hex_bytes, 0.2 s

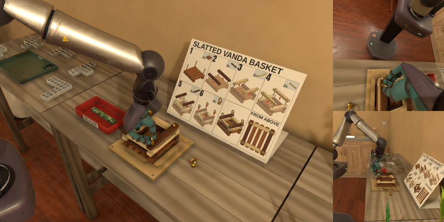R -55 556 591, 41 90 15, -88 44 -20, 3, tips 15 36 124, 24 54 125, 6 53 126, -10 42 56, -22 42 51. Base. Camera 672, 0 61 79, 100 1 0

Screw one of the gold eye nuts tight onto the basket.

7FF8008048107F77F2FFF7F27D18118058108057FE81380A800800800800800800800800800
